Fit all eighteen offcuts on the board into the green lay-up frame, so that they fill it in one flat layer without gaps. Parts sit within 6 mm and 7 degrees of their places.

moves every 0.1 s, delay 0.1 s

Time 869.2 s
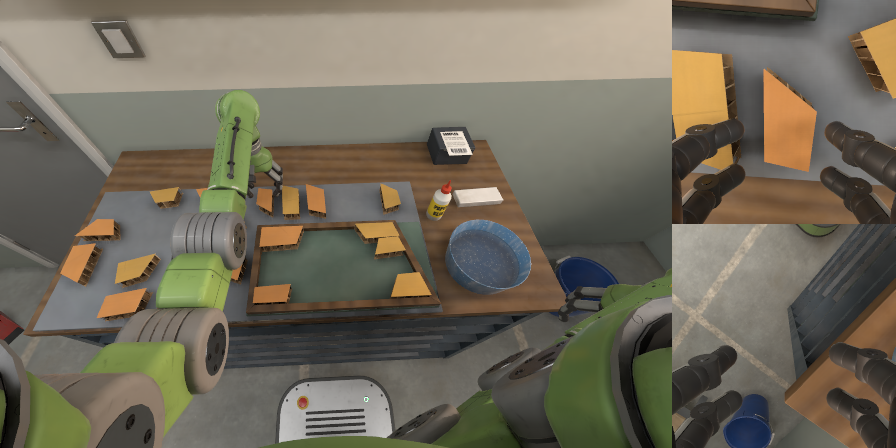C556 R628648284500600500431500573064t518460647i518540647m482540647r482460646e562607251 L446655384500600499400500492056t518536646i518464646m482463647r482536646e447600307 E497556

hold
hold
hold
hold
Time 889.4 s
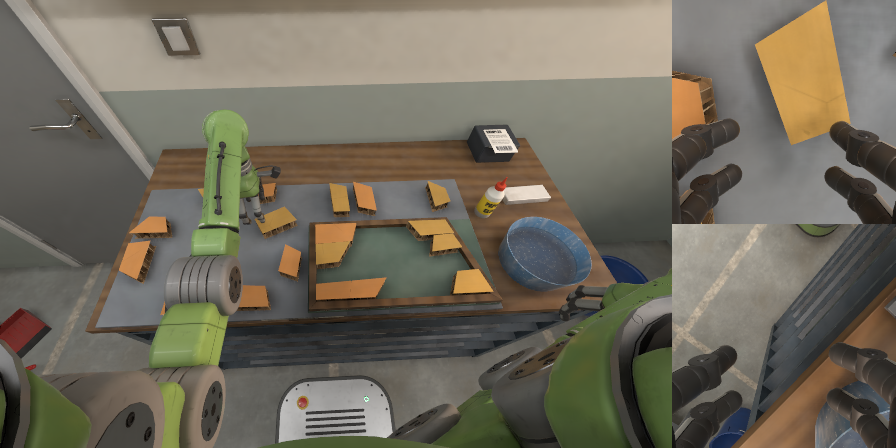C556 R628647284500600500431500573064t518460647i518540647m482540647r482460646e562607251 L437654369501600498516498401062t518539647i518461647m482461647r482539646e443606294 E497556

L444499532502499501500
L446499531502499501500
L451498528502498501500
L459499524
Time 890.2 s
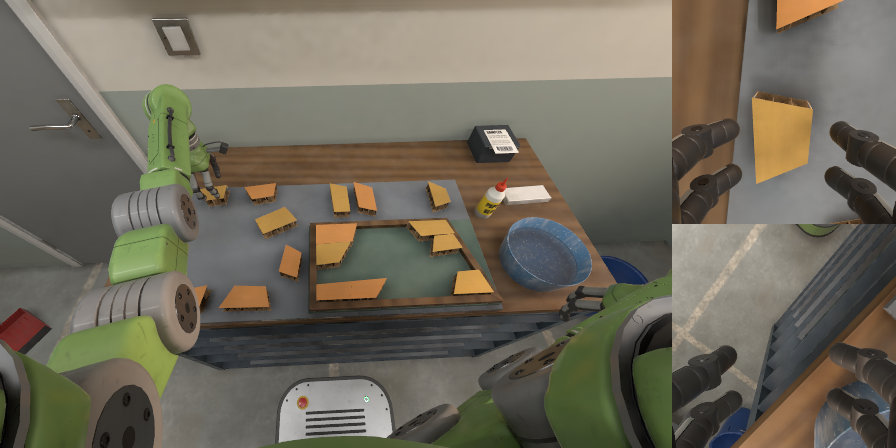C556 R628647284500600500431500573064t518460647i518540647m482540647r482460646e562607251 L407655387500600499518499402062t518539647i518461647m482461647r482539646e428591313 E497556

hold
hold
hold
L501504498
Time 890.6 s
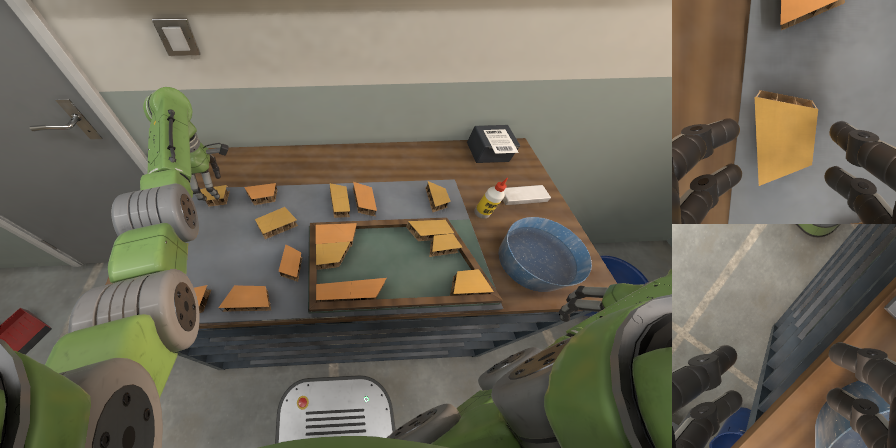C556 R628647284500600500431500573064t518460647i518540647m482540647r482460646e562607251 L407656388500600500518500402062t518539647i518461647m482461647r482539646e427591313 E497556

L501508498
L501513498
L500514499t500497500i500503500m500503500r500497500
L500512498t500498500
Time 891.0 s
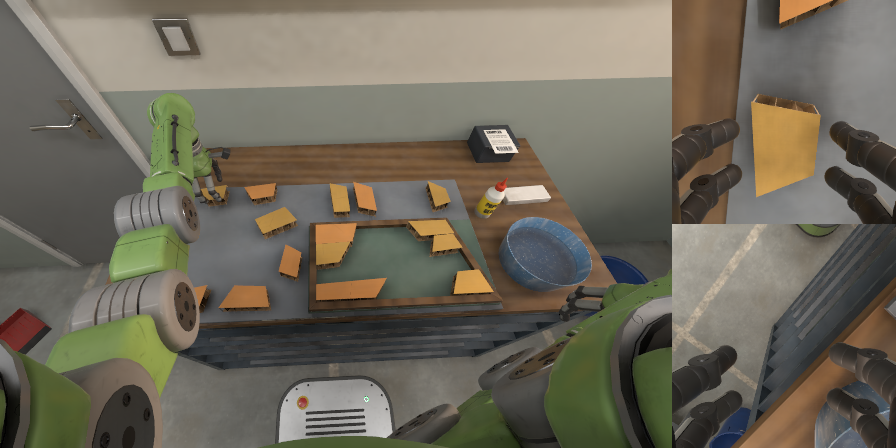C556 R628647284500600500431500573064t518460647i518540647m482540647r482460646e562607251 L407660388500600500518500402062t518539647i518461647m482461647r482539646e428593313 E497556

L500507498t500494499i500509499m500509499r500491499
Lt500499500i500501500m500501500r500499500
Lt500495499i500506499m500506499r500494499
L500499499t500500501i500498500m500498500r500502500
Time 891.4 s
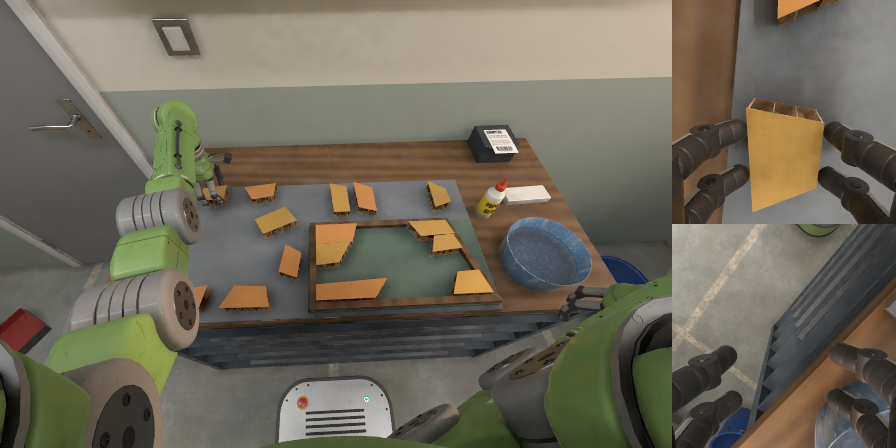C556 R628647284500600500431500573064t518460647i518540647m482540647r482460646e562607251 L407663387500600500518500402053t518535646i518466646m482466646r482534646e428594313 E497556

Lt500498500i500502500m500502500r500498500
Lt500496501i500499501m500504501r500496501
Lt500495500
Lt500501500m500500501r500496500
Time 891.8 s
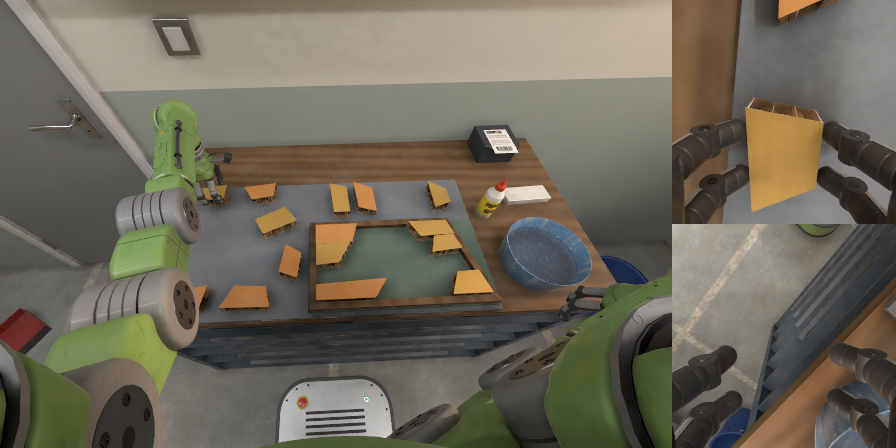C556 R628647284500600500431500573064t518460647i518540647m482540647r482460646e562607251 L407663388500600500518500402050t518532647i518466647m482468647r482531647e428594313 E497556

L500500498t500498499i500506499m500505499r500496499
Lt500494498i500511498m500511497r500491498
Lt500490498i500515497m500515496r500487497
Lr500486497
hold
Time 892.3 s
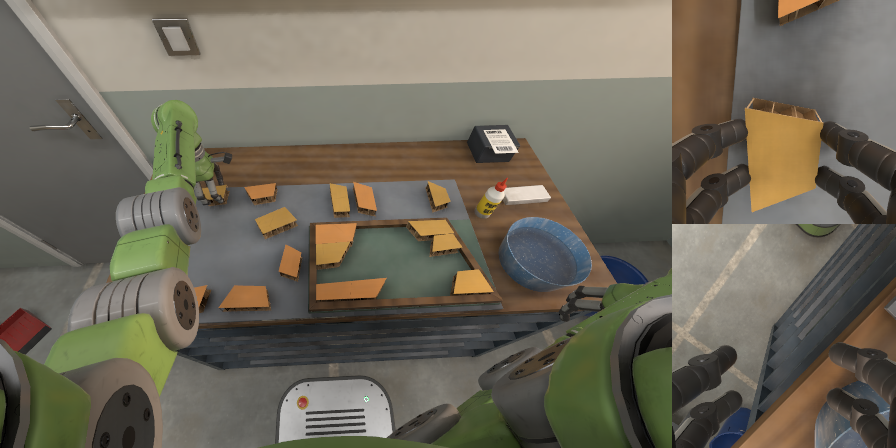C556 R628647284500600500431500573064t518460647i518540647m482540647r482460646e562607251 L407663388500600500518500402047t518531646i518468646m482469646r482530646e428594313 E497556

hold
L500499498
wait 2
L500493498
L500486498
L500474498
L502466498500501500500
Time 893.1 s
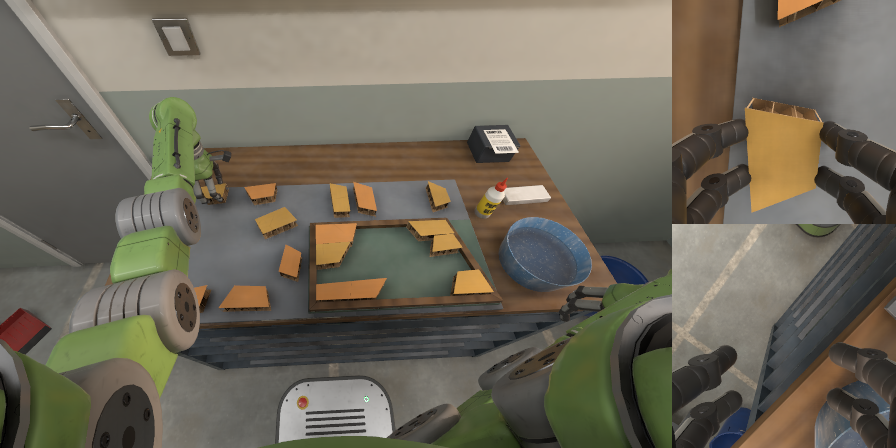C556 R628647284500600500431500573064t518460647i518540647m482540647r482460646e562607251 L407660387500600500518500402047t518531646i518468646m482469646r482530646e428593312 E497556

L506470497500504500500
L514483494499509500500
L527493491499518500500e514512494
L539497489500527500500e520519489
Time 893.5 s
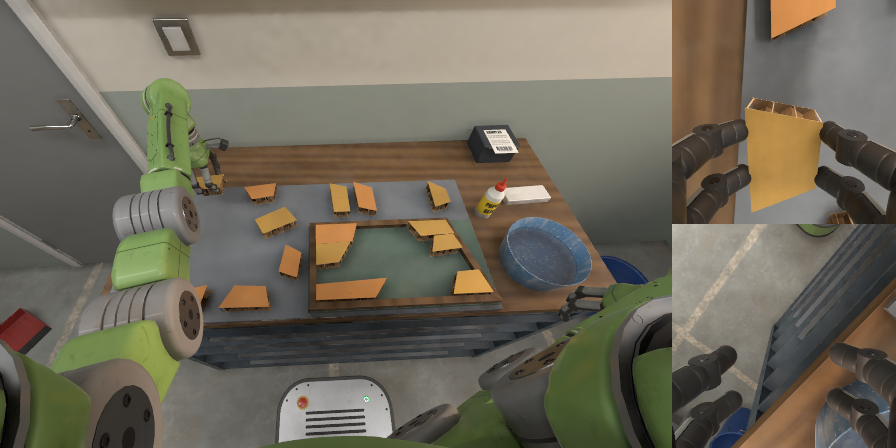C556 R628647284500600500431500573064t518460647i518540647m482540647r482460646e562607251 L411650386500600500509500400047t518531646i518468646m482469646r482530646e431593310 E497556

L550499486500535500500e525522487
L558499483499540500500e528520486
L561501482499542500500e529518486
L562500482499543499500e528515487
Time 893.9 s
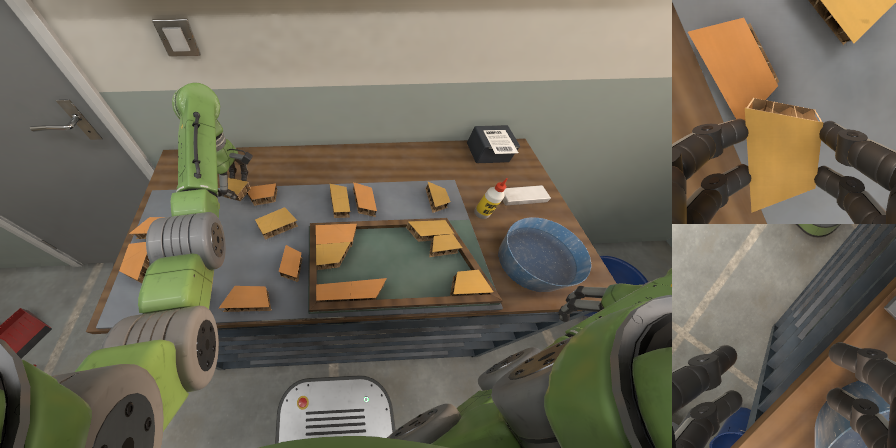C556 R628647284500600500431500573064t518460647i518540647m482540647r482460646e562608251 L432650380499600501458500409047t518531646i518468646m482469646r482530646e442603303 E497556

L562500483499543499500
L561500483499543500500
L561500483499543500500
L562500482499543499500
